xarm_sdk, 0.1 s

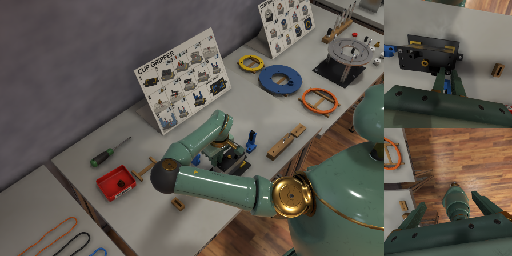R 330 -359 233, 0 0 -100, -77 -64 0, 110. L 388 318 99, 0 0 -100, -42 91 0, 15. Base. Camera -325 598 1184, 62 -17 -76, -26 -97 0
right.set_servo_cartesian([329.9, -359.5, 232.6, 179.9, 0.2, -49.9])
right.set_gripper_position(850)
left.set_servo_cartesian([387.8, 317.8, 99.5, -179.8, -0.1, -155.2])
left.set_gripper_position(119)
base.move(0.0, 0.0, 0.0)

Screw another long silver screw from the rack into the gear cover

right.set_servo_cartesian([329.9, -359.6, 232.6, 179.9, 0.2, -49.9])
left.set_servo_cartesian([387.2, 318.1, 114.1, -179.8, -0.1, -155.1])
base.move(-0.1, 0.1, 0.0)
